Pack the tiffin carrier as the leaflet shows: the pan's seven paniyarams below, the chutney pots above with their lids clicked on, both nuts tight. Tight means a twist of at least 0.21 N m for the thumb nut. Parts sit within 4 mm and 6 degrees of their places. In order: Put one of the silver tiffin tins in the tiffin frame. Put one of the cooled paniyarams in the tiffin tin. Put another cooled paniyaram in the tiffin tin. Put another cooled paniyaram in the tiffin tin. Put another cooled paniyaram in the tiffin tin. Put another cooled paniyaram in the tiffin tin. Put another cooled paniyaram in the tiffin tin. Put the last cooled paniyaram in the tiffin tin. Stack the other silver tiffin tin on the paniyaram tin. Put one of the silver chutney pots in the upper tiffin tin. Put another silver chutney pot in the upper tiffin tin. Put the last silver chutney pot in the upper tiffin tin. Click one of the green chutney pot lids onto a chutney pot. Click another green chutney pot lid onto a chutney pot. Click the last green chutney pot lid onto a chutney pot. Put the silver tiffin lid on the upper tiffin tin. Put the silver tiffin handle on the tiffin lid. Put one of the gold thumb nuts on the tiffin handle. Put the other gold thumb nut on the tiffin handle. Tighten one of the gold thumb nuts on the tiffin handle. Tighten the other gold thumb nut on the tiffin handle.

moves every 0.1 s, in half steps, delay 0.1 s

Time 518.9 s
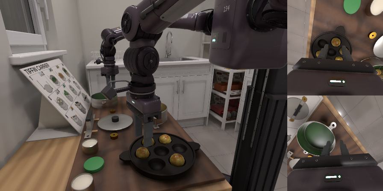C518 R451563477500600500542500591030e520468495 L499564345500600500454500589045e546463296

hold
hold
hold
L503498504
hold
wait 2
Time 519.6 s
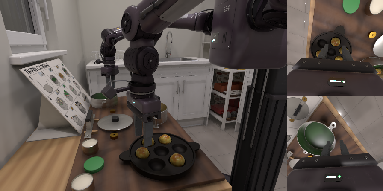C518 R451563477500600500542500591030e520468495 L499564345500600500455500589045e546463296

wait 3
L501512503
L499528502
L500540500
L499544502
L502536501e488526505
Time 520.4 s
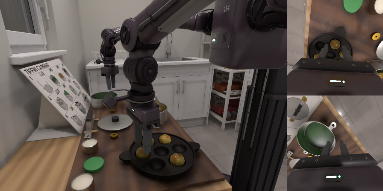C518 R451563477500600500542500591030e520468495 L499571345500600500455500589045e544465297

L502524501e491526504
L503510499e494516503
Le496506503
L502498501
L502498501500500500497
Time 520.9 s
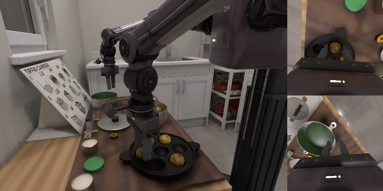C518 R451563477500600500542500591030e520468495 L499575345500600500455500589045e543470297

L502498501500500500496
L502498501500500500508
hold
L502498501499500502497
hold
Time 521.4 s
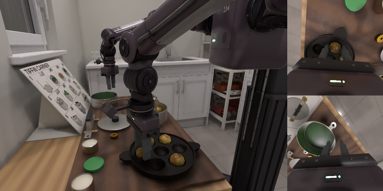C518 R451563477500600500542500591030e520468495 L499575345500600500455500589041e543470298

hold
hold
hold
L503500499500500500497
hold
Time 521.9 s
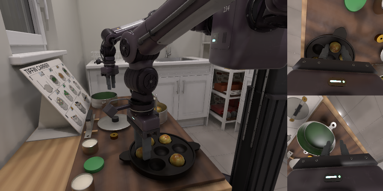C518 R451563477500600500542500591030e520468495 L499575345500600500455500589040e543470297

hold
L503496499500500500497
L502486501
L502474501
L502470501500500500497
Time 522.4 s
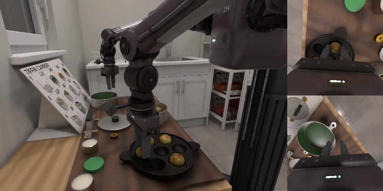C518 R451563477500600500542500591030e520468495 L499573345500600500455500589035e543470297

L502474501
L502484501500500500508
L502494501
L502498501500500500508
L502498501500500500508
